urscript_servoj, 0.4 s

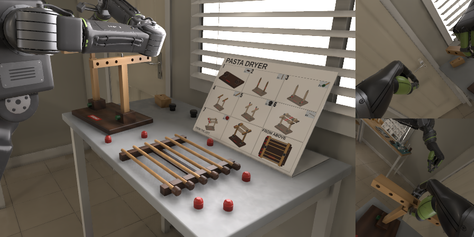R joints 83 10 -64 94 86 -65 -4, 420 150 290, 5 21 -98, 9 97 21, 23, tips 15 27 124, 23 65 125, 6 65 125, -10 43 56, -22 41 51. L joints 82 91 -61 117 -90 47 -169, 472 350 337, 40 -14 -91, -85 31 -42, 0, tips 14 -45 124, 17 -53 125, 6 -45 63, -10 -43 56, -22 -42 51. Torso joints 470. Base. Camera -296 -926 401, 72 61 -33, 65 -76 0
servoj([1.4499, 0.1790, -1.1233, 1.6480, 1.4991, -1.1381, -0.0701]) # right
rq_move(193) # right
set_thumb([0.015, 0.027, 0.124]) # right
set_index([0.023, 0.065, 0.125]) # right
set_middle([0.006, 0.065, 0.125]) # right
set_ring([-0.010, 0.043, 0.056]) # right
set_little([-0.022, 0.041, 0.051]) # right
servoj([1.4356, 1.5823, -1.0703, 2.0503, -1.5732, 0.8225, -2.9567]) # left
rq_move(255) # left
set_thumb([0.014, -0.045, 0.124]) # left
set_index([0.017, -0.053, 0.125]) # left
set_middle([0.006, -0.045, 0.063]) # left
set_ring([-0.010, -0.043, 0.056]) # left
set_little([-0.022, -0.042, 0.051]) # left
set_torso([0.470])
set_base([0.000, 0.000, 0.0000])

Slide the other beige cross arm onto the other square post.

servoj([1.4289, 0.1848, -1.1338, 1.6602, 1.4823, -1.1243, -0.0709]) # right
rq_move(232) # right
set_thumb([0.016, 0.049, 0.117]) # right
set_index([0.022, 0.055, 0.122]) # right
set_middle([0.006, 0.056, 0.121]) # right
set_ring([-0.010, 0.042, 0.056]) # right
set_little([-0.021, 0.041, 0.052]) # right
set_thumb([0.017, -0.066, 0.114]) # left
set_index([0.021, -0.031, 0.115]) # left
set_middle([0.006, -0.044, 0.063]) # left
set_little([-0.021, -0.041, 0.051]) # left
set_base([0.000, 0.000, 0.0002])
